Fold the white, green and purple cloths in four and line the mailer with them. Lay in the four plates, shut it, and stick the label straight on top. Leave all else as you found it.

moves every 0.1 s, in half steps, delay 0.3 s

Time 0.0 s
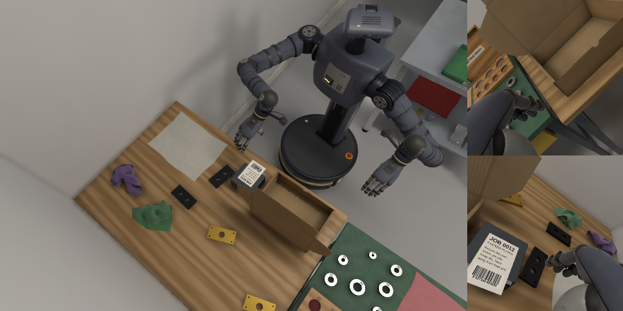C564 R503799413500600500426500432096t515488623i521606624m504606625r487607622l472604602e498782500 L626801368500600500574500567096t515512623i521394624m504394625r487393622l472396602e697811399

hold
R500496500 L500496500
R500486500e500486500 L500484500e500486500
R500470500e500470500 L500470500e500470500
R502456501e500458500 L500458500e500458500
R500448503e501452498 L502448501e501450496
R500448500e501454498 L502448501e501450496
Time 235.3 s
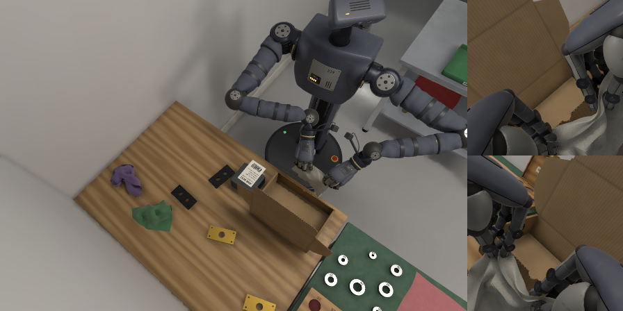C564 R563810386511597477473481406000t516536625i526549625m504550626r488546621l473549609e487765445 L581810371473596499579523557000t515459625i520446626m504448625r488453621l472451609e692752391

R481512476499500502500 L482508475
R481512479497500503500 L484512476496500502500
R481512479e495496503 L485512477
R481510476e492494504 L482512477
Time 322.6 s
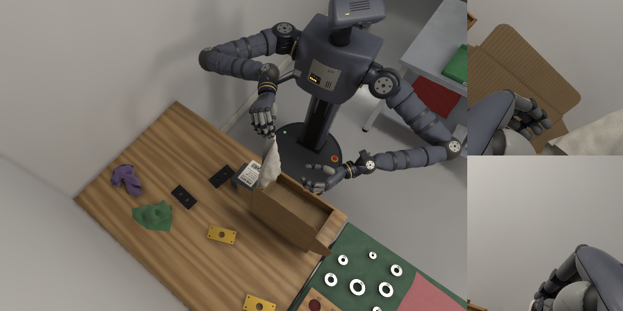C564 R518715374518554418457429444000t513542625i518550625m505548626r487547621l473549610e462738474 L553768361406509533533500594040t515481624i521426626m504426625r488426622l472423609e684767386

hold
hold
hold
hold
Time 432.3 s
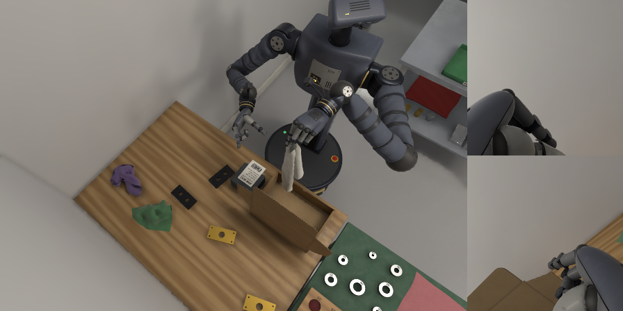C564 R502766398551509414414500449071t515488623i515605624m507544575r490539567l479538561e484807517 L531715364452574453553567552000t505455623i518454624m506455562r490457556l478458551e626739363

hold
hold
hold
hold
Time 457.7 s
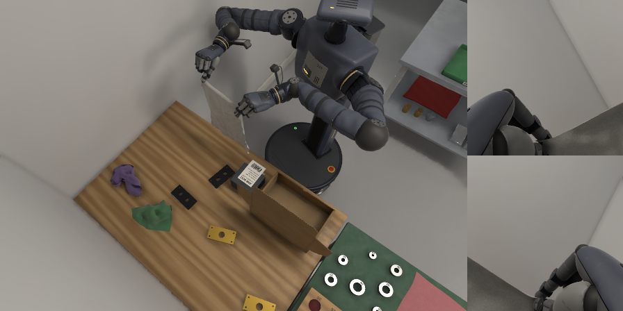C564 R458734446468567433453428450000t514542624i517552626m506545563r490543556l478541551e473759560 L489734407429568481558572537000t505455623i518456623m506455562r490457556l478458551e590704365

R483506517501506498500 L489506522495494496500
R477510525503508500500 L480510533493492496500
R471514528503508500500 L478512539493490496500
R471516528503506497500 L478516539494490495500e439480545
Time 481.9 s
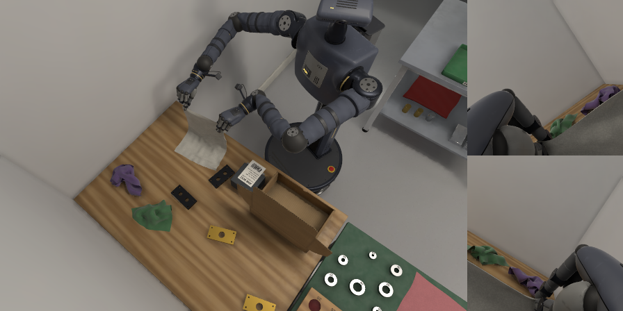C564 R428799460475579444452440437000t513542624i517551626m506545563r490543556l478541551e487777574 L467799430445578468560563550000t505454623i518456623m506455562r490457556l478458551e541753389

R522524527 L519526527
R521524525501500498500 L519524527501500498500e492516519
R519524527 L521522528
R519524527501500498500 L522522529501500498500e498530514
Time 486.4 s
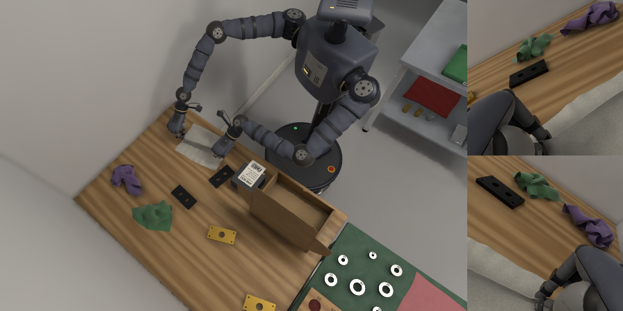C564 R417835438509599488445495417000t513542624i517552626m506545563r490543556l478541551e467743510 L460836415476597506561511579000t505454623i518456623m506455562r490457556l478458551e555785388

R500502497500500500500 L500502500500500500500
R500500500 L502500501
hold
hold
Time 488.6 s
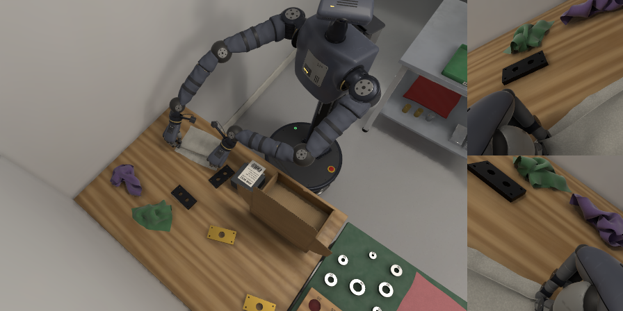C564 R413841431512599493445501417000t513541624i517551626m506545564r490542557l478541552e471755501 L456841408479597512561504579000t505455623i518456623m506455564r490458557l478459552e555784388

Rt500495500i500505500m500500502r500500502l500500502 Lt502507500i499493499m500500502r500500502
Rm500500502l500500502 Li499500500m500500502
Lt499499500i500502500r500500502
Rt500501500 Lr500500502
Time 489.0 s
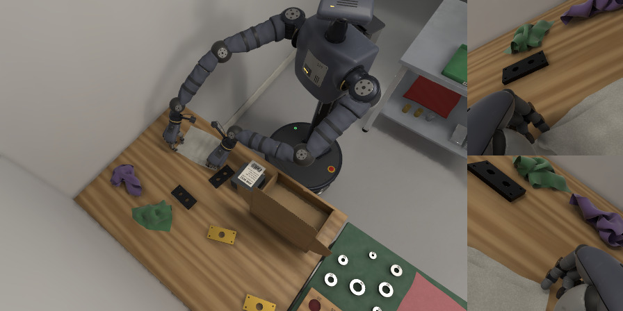C564 R413841431512599493445501417022t515522624i515572625m506544572r490541565l479540556e471755501 L456841408478597512561504579022t516479624i515426625m506457572r490459563l479461559e555784388

Rm500499501l500499501
hold
Rm500500501
Rl501500501
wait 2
R502494501 L502494501
R503486503 L502486501
R503472505e489474517 L502472504
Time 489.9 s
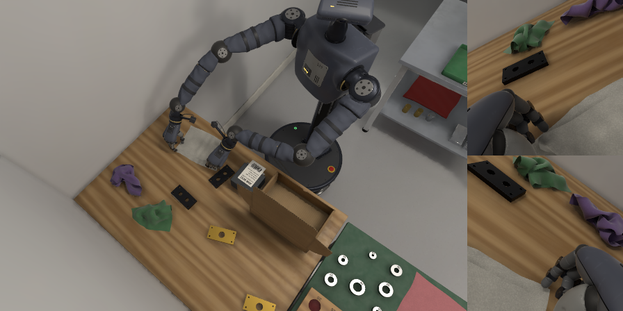C564 R413841431512599493445501417021t515522624i515572625m506544574r490541566l479539560e471755501 L456841408478597512561504579021t515479624i515427625m506457574r491460566l479461559e555784388

R503460505e488466521 L505462507
R503452505e489460525 L506454508
R506450505e493458520 L508454506e498490493
R505452507e496456515 L506454505e500482487
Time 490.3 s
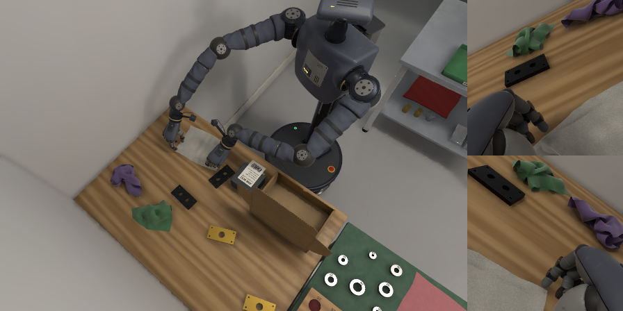C564 R413835432512599493444501417021t515522624i515572625m506544574r490541566l479539560e469749504 L456835409478597512561504579021t515479624i515427625m506457574r491460566l479461559e555782387

R503458505503500500500e500460513 L505458504
R503468503e499472504 L503468503
R504480501 L500480503
R503490500 L500490500
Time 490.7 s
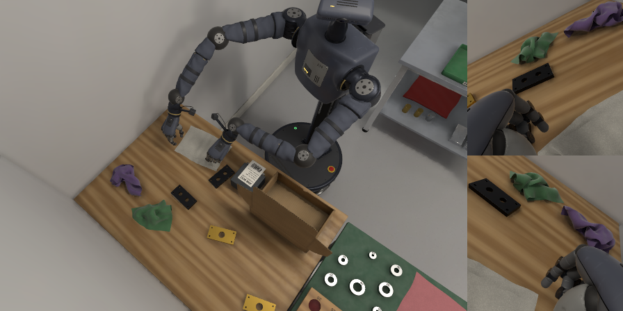C564 R414825433512599494444501417021t515522624i515572625m506544574r490541566l479539560e468740508 L458825410478597511561504579021t515479624i515427625m506457574r491460566l479461559e554779384

hold
hold
hold
hold
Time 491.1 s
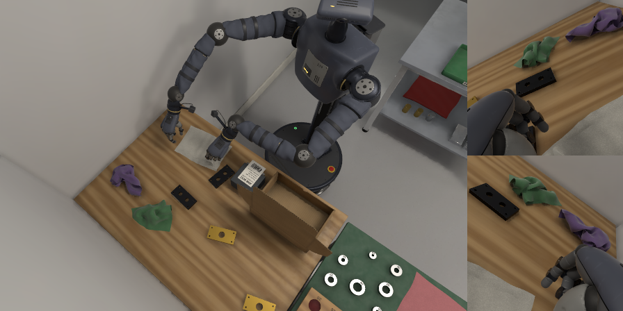C564 R415823433512599494444502417021t515522624i515572625m506544574r490541566l479539560e468737508 L458823410478597512561504579021t515479624i515427625m506457574r491460566l479461559e554777384

R505496510496496499500t500504500i500496500 L505496510499498502500t500496500i500503500
R513492519493494499500t500511500i500488500 L511490517496498502500t500488500i500511500
R523486535487490500500t500503500i500495500 L518484534495496503500
R535484545482484500500t500505499i500494499m500500499l500500499 L521480546493496505500t500498500i500502500
R540484549480482499500t500502500i500496500m500500499l500499500 L521484552492496506500t500494498i501506498m500500499r500500499l500500499
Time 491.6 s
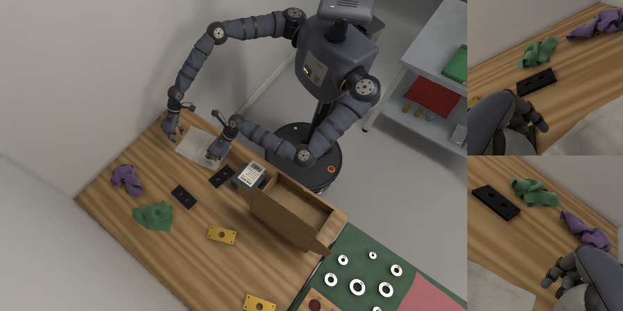C564 R416822434513599492446500416014t515526624i515568626m506544574r490541566l479539560e467736512 L459822412478597510560505580015t515474624i515431625m506457574r491460566l479461559e554778384

R541490548483482496500m500499500l500499500 L519488552493498505500t500500499i500501500m500499500r499500500l500500501
R538496542488484492500t500502500m500500501l500500501 L516496550497500503500t501494499i501506499m500500499r500500499l500500499e487504518
R537502537491486492500i501497499l500501500 L513504547t501491498i501509498m500500497r500500497l501500498e487504518
R540514534494488492500t500507498i501492497m500500498r500500499l500501499 L505514546502504504500t501489497i502511496e490510521
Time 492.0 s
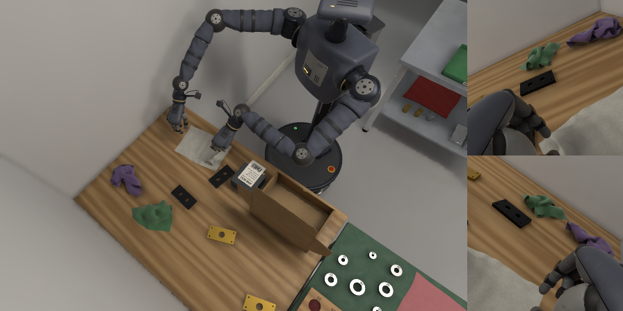C564 R424819444515597481457489410007t515531624i515561626m506543574r490541566l479538560e466737532 L463818422473596505558512581004t515466623i516439624m506457573r490460566l479461559e552779387

R542526530496488492500t499500500i500499500m500500499r500499500l501500500 L498524548503508505500t499504502i499497502m500500502r500500501l500500501
R540534524498490490500t500504499i500496499m500500499r500500499l501500499 L494534547506510505500t499504502i499496502m500500503
R537540518499492492500t501507498i501493498m500500497r500500497l500500497 L491538545506512505500t499507502i499494502
R528534510500494494500t501511497i502490496l500500497 L491534532506510505500r500500501
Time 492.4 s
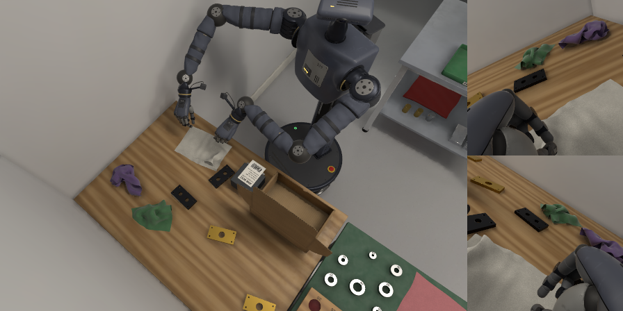C564 R433821451522595478465486407000t515535623i516556624m506543573r490540565l479539559e467741542 L465821433471595506560513579000t516460622i517445623m506457571r490460564l479461558e550781391

R516522506501496496500t500497502i499507502m500500502r500500502l500500502 L495522519505506504500
R509510502m500500502r500500502l500500502 L498510509
Rm500500502r500500502l500500502
R500500500m500500501r500500501
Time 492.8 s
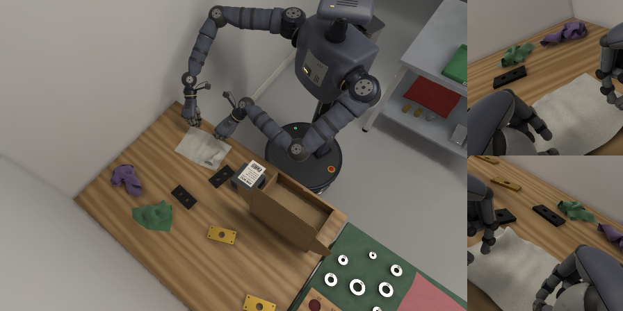C564 R439828454527594479469487406000t516539623i517552623m506543571r490540563l479539557e467746545 L463828440469594512564512576003t515467624i516440625m506457574r490460566l479461559e551786395

hold
Rt500503500i500497500 L500500500t500496500i500503500
R501504498t500506499i500496499 L498506499500502500500t500496499i500502499
R504512495503500500500t499502500i500498500 L496516499503502500500t501492498i501507498m500500498r500500498l500499499
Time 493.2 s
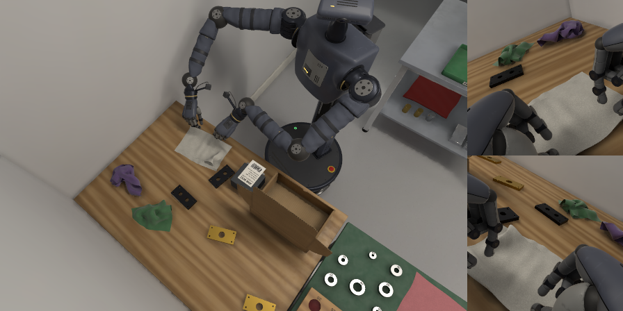C564 R439829454527594479469488406002t515534625i516560625m506543574r490540566l478539559e467746545 L463828440468594513565512575004t515467624i516440625m506457574r490460566l479461559e551786395

R508528491505500497500t500504499i501496499 L494530498504500498500t500499500i500499500m500500501r499500500l500500501
R509540486507500495500t500499500i500501500 L491540498505500497500t500496499i500503499m500500499r500500499l501500500e502508504
R513544485508500496500i500501500 L490546497508502496500t501493498i501507498m500500497r500500497l501500497
R512542486508502496500 L488542495508502496500t501489496i502511496l501500497
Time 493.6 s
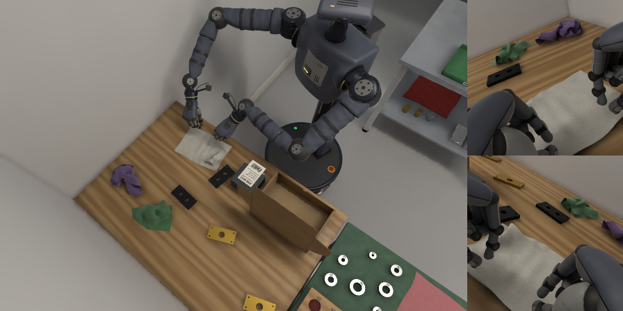C564 R440832453528594481469490406000t515538624i516556625m506543574r490540566l478539559e467747542 L462832440469594514565510575000t515461623i516444624m506457573r490460565l478461559e552787396

R509532489 L493532496505500497500i501508497m500500497r500500497l501500497
R505520494503500500500 L494520500t500504502i499495502m500500504r500500503l500500503
R501508498 L499510502501500498500t500499500i500500501m500500503r500500503l500500502
Lt501493498i501506498m500500499r500499499l500499499
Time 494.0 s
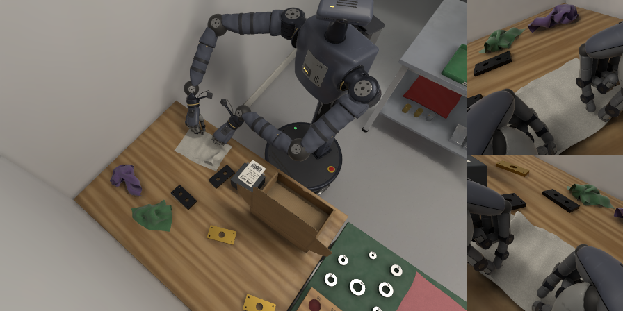C564 R443841450531594485468496405000t515537624i516557625m506543574r490540566l478539559e466751536 L460840440472594520566504575000t515458622i517447623m506456570r490460562l479461556e552789397

Lt500504501i500498501m500500501r500500501l500500501
Lr500500502
Lr500500502l500500502
Lr500500501l500500501
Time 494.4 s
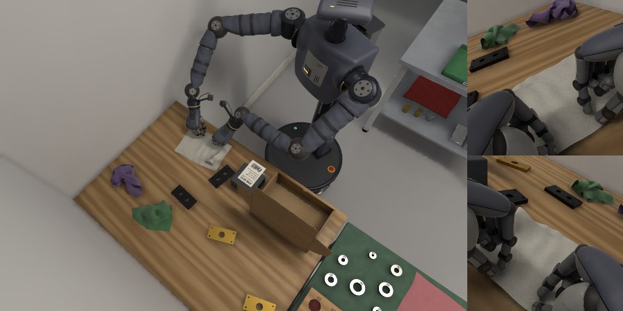C564 R443842450531594486468496405000t515537624i516557625m506543574r490540566l478539559e466752535 L460842440472594520566503575000t515459623i517446624m507457572r490459563l479460557e552790398

L500500500
R500502500 L500502500
R501504498 L500504500
R501504498 L500504500
R500504500 L500504500
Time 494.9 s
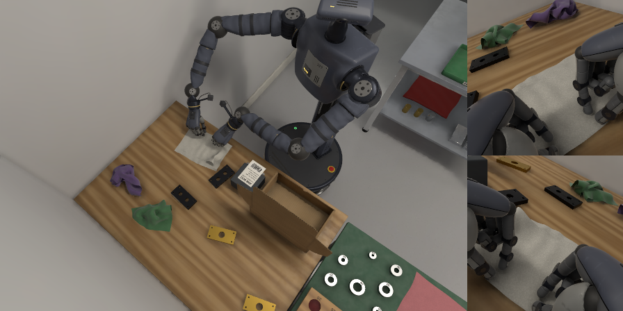C564 R443842450531594486468496405000t515537624i516557625m506543574r490540566l478539559e466752535 L459842440472594520566503575000t515463624i516443625m507457574r490460566l479461560e552790398

hold
R500502500 L500502500
Rt500503499i500498499
Rt501509497i501493497m500500497r500500498l500500498
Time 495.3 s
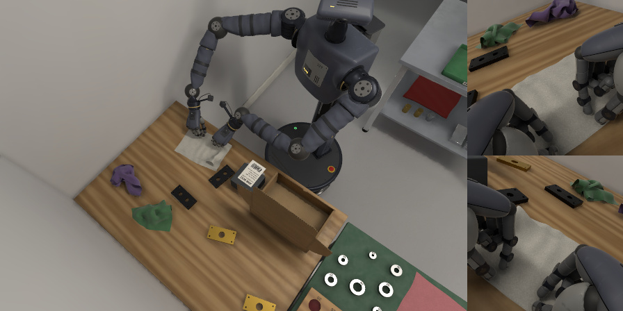C564 R443843450531594486468496405000t515537624i516557625m506543574r490540566l478539559e466753535 L459843440472594520566503575000t515463624i516443625m507457574r490460566l479461560e552790398

Rt501513496i502488496r500500497l501500497
Rm500500497r500500497
Rt501509497m500500497r500500497l501501497
R499502502m500500497r500500497 L503502500
R493502505502502501500t501506498i501494498m500500497r500500497l500500498 L508502496498500499500t499500500
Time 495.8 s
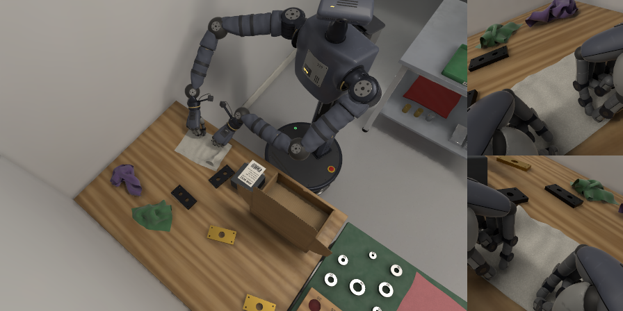C564 R443843450531594486468496405000t515542623i517553624m506544572r490540563l479539557e466753535 L459843440472594520566503575000t515463624i516443625m507457574r490460566l479461560e552790398

R488504508503504503500t500504499i500497499m500500497r500500497l500500498 L514502493497498497500
R484502510503504505500t500502499i500498499m500500497l500500498 L517502489497496495500
R481504510504504508500t500501500i500499500r500501499l500501499 L520504488497496495500
R478504513504504508500t499500500i500500501r499502500l500501500 L520504488495496493500
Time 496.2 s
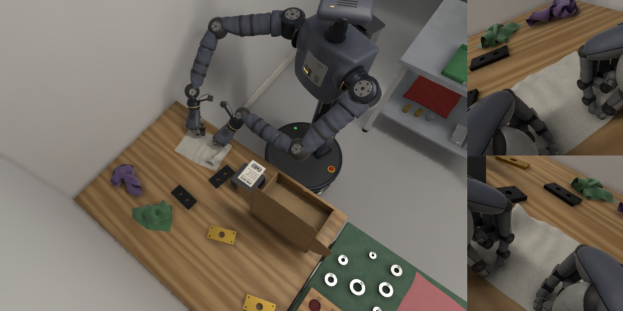C564 R441843451530594486467497406000t516542623i517553624m507544567r490540559l479540554e466753535 L461843439473594519566504575000t516462624i516443625m507457574r490460566l479461560e553790397

R478504513503504505500m500500502r500501501l500500501 L522504487495496493500
R477504515503504505500t498500500m500500503r500500502l500499502 L522504487495496493500t497502501
R478506513505504507500m500500504r500499503l501499503 L520504488496496492500t496502501
R477504515505504507500t499500500i500501500 L520504488496496492500t496503501
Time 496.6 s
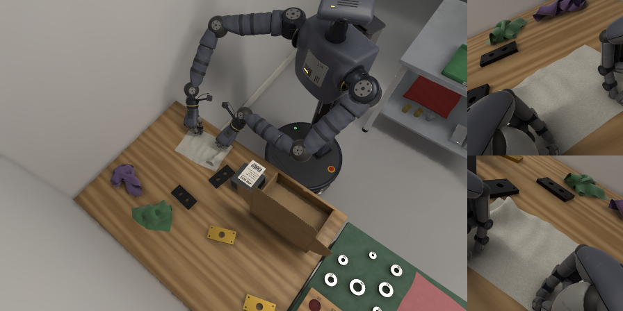C564 R437843453525596487464497407000t516541623i517554625m507544566r490542559l478541553e466751535 L466843437476596515563503577000t517462624i516443625m507457574r490460566l479461560e554791396

R477504515505504507500m500500502r500500502l500500502 L522504487495496493500t495503500
R476504513504506508500m500500502r500500502 L522506487495496493500t495503500
R477504512504504508500i499501500l500500501 L522506487495496493500t495503500
R480504512503504505500t498500500m500500502l501500501 L520504488498496493500
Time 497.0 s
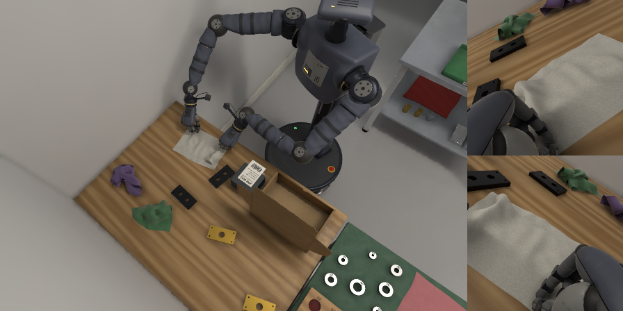C564 R433843456520597490462498408000t517541624i517554625m507544570r490541562l479540556e466749535 L470843434480597512561503579000t517462625i516443625m507457574r490460566l479461560e555791394

R485504508503504503500r500500501 L515506492497496495500t494503500
R489504507503502503500l500500501 L508506494i499500500
hold
Rr500500501 L503506497t498502501
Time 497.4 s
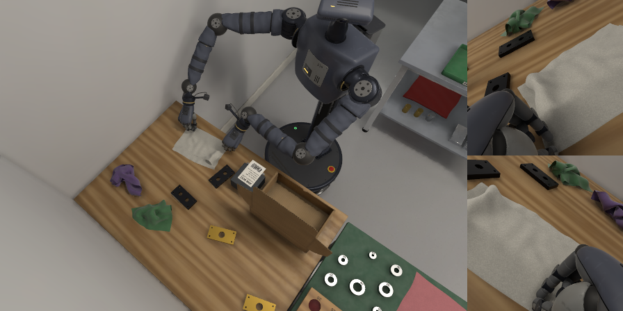C564 R429843458516598491459498409000t516540624i516554625m507543572r490541564l479540558e466748535 L474843432484598509559502581000t514464624i516443625m507457574r490460566l479461560e556791393

L501506498501500498500t499502501
R499504502500500500500 L501506498
Lt500502500
R500504500 L500504500
R500496497 L497496497
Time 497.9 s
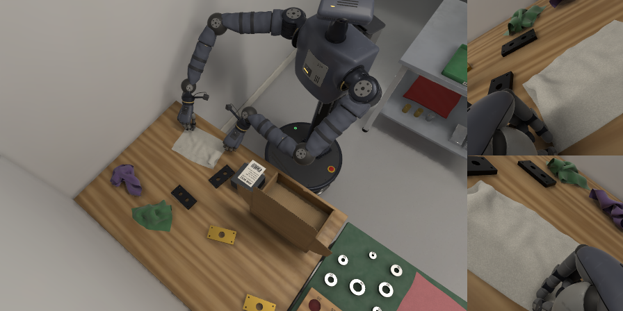C564 R428843458515598491459498409000t516540624i516554625m507544572r490541565l478540558e466748535 L475843431484598509559502581000t513463624i516443625m507457574r490460566l479461560e557791393

R502484494 L493484496t500502501
R502464488 L488464498t501500500
R503448487t500496501i500502501m500500502r500500501l500500501 L487448500498500499500t501498500
R502504501 L503504500500500500500t501498500
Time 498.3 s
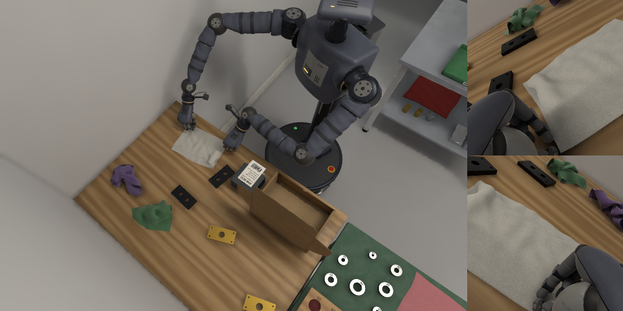C564 R428842458515598491459498409000t515540624i516555625m507544572r490541565l478540558e466746535 L474842431485598509559502581000t513465624i516443626m507457574r490460566l479461560e556790392

Ri500501500 Lt501499500
Rt500499500
hold
hold
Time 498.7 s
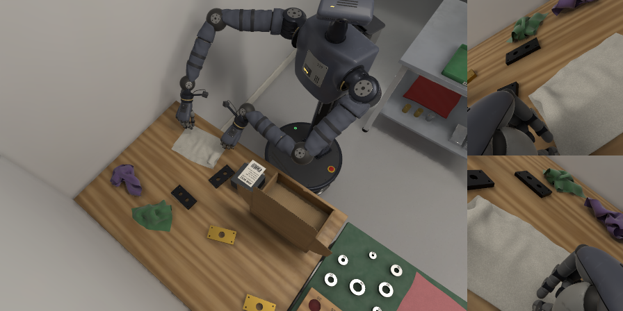C564 R429840458515598492459499409000t515537624i516557626m507543574r490541566l478540559e466745535 L474840431485598509559502581000t514463625i516443626m507457574r490460566l479461560e556791392

R504490501497502500500t500498500i499503500 L500492500500504500500t500502500i500498500
R506480502494504500500t500489500i499511500 L496482499499508502500t500511500i499489500
R509466505489508501500t500481500i499519500 L487464497499514502500t500519500i499481500
R515450504484512500500t500478500i499522500 L481450495499520502500t500522500i499478500e491466477
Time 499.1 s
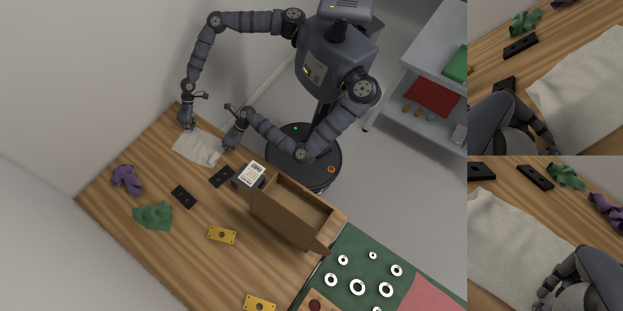C564 R428840458515598491459498409000t515537624i516556625m507544574r490541566l478540559e466745536 L474840431485598509559502581000t515463625i516443626m507457574r490460566l479461560e556790392

R517442504483514499500i500515500 L478442492496522502500
R519446505483512499500 L481444492496522502500
R513460506487508500500 L485458493499518502500
R507476504492506501500 L490476497500512500500
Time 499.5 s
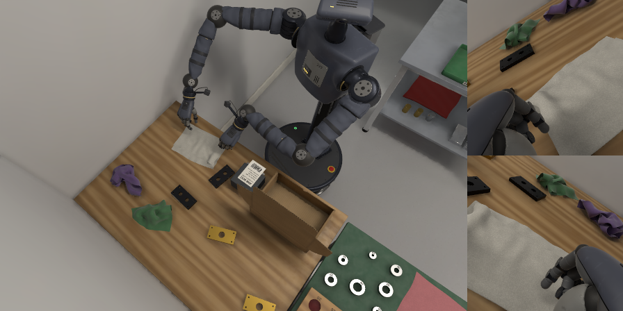C564 R431831458514597481452490413029t515516625i515578626m507544574r490541566l478540559e467739544 L470831430485598510568504573030t515484625i515422626m507457574r490460566l479461560e554784388

R503490500496502499500 L496490499
L498496499
hold
hold
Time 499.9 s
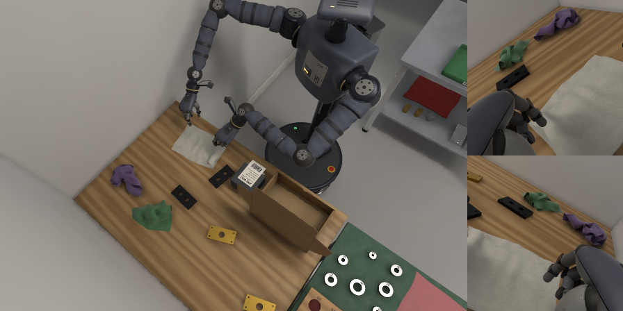C564 R433824459512595472447482417036t515512624i515582625m507544574r490541566l478540559e469737550 L467824429485598510576505565036t515489625i515418625m507457574r490460566l479461560e554780386

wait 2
R501500498 L501500498
R501500496 L503500497 B500500498
R501500493 L504500495500498500500 B500500495
R501500493 L502500494 B500500491
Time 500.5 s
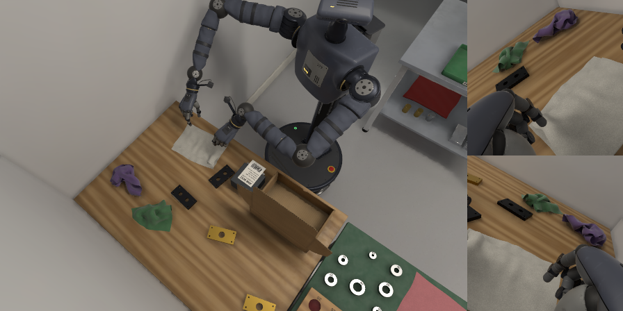C564 R433824458513595472447483417036t515512624i515582625m507544574r490541566l478540559e469737550 L467823429485598510576505565036t515489625i515418625m507457574r490460566l479461560e554780386

R503500490500498500500 L504500493 B500500489
R504498485500496500500 L506500490500498500500 B500500487
R505498478500496500500 L509500484500496500500 B500500485
R505500473500496500500 L511500478500494500500 B500500483
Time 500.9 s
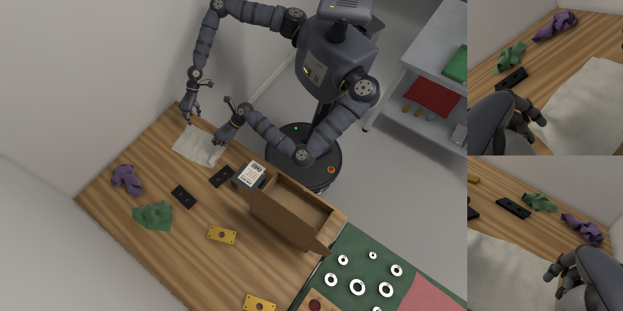C564 R433824460512595472446483418036t515512624i515582625m507544574r490541566l478540559e469737551 L467824430485598510577505564036t515489625i515418625m507457574r490460566l479461560e553781386

R507500467500494500500 L513500475500494500500 B500500481
R508500462500492500500 L515500473500494500500e514494480 B500500480
R508500460500492500500 L516500469500492500500 B500500479
R509500458500492500500 L517500465500492500500 B500500478
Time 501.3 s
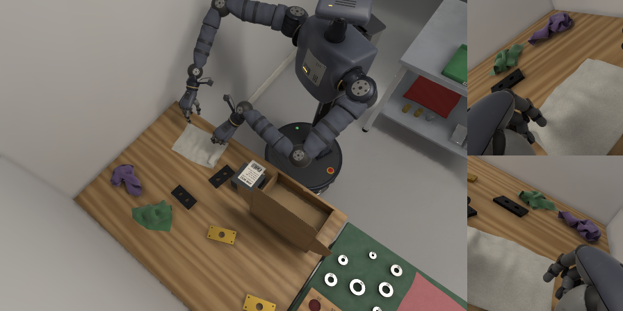C564 R432824462512595472445483418036t515512624i515582625m507544574r490541566l478540559e471738553 L466824432485598510578505563036t515489625i515418625m507457574r490460566l479461560e550781385

R510498454499492502500 L518500463500492500500 B500500477
R510498451499492502500 L519500461500492500500 B500500476
R510500451500492500500 L519500461500492500500 B500500476
R510500451500492500500 L519500461500490500500 B500500477
